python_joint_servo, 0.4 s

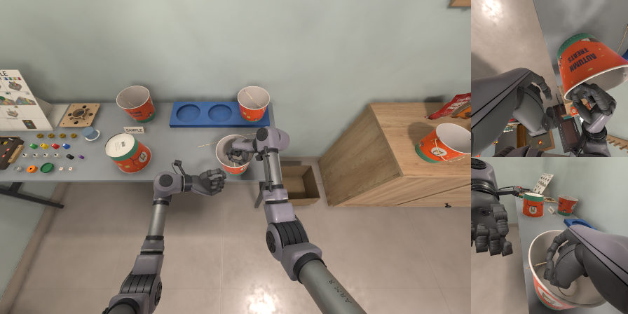R joints 34 -14 69 34 -89 -35, 565 8 910, -30 32 -90, 59 80 9, 0, tips 15 41 108, 21 50 110, 5 45 62, -12 43 56, -28 40 51. L joints 8 6 80 -107 80 -74, 491 39 952, 32 -92 23, 13 28 95, 5, tips 15 -32 109, 22 -60 110, 5 -43 75, -11 -40 66, -27 -37 59. Torso joints 502. Base. Head 0 62. Camera 224 0 1596, 47 0 -88, 0 -100 0
right.servo_j([0.598, -0.249, 1.212, 0.600, -1.555, -0.615])
right.gripper.move(0.000)
right.move_thumb(0.015, 0.041, 0.108)
right.move_index(0.021, 0.050, 0.110)
right.move_middle(0.005, 0.045, 0.062)
right.move_ring(-0.012, 0.043, 0.056)
right.move_little(-0.028, 0.040, 0.051)
left.servo_j([0.146, 0.106, 1.401, -1.869, 1.403, -1.292])
left.gripper.move(0.005)
left.move_thumb(0.015, -0.032, 0.109)
left.move_index(0.022, -0.060, 0.110)
left.move_middle(0.005, -0.043, 0.075)
left.move_ring(-0.011, -0.040, 0.066)
left.move_little(-0.027, -0.037, 0.059)
torso.move(0.502)
base.move(0.000, 0.000, 0.000)
head.move(0.001, 1.083)

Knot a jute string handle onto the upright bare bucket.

right.servo_j([0.710, -0.224, 1.021, 0.757, -1.702, -0.933])
right.move_thumb(0.016, 0.048, 0.105)
right.move_index(0.020, 0.043, 0.105)
right.move_middle(0.005, 0.045, 0.063)
right.move_little(-0.027, 0.040, 0.051)
left.servo_j([0.145, 0.107, 1.402, -1.869, 1.403, -1.291])
left.move_little(-0.027, -0.038, 0.059)
